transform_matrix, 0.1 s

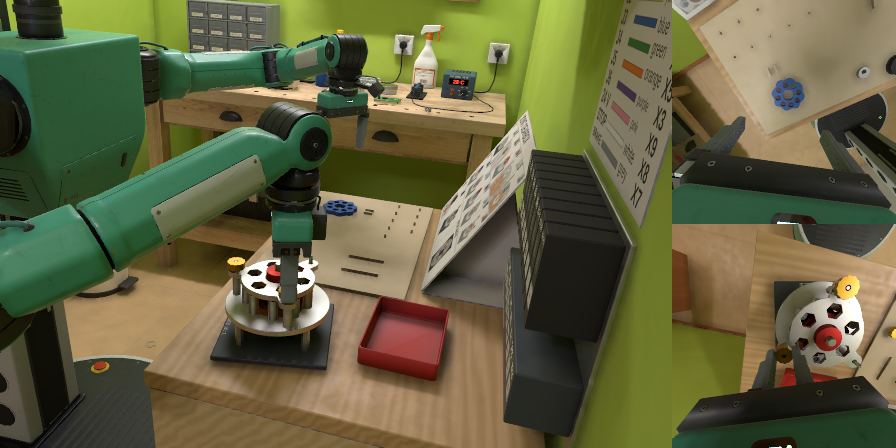R 588 -259 122, -1 0 -100, -33 94 0, 23. L 534 321 157, 0 0 -100, -64 -77 0, 110. Camera 766 -878 503, -17 90 -41, 98 21 6
right matrix: -0.944 -0.329 -0.007 0.588 -0.329 0.944 -0.001 -0.259 0.008 0.001 -1.000 0.122; gripper: 0.023
left matrix: 0.767 -0.641 -0.005 0.534 -0.641 -0.767 0.000 0.321 -0.004 0.003 -1.000 0.157; gripper: 0.110

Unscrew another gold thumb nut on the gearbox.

right matrix: -0.926 -0.378 -0.008 0.588 -0.378 0.926 -0.002 -0.259 0.009 0.001 -1.000 0.122; gripper: 0.020
left matrix: 0.767 -0.641 -0.005 0.534 -0.641 -0.767 -0.001 0.321 -0.003 0.004 -1.000 0.157
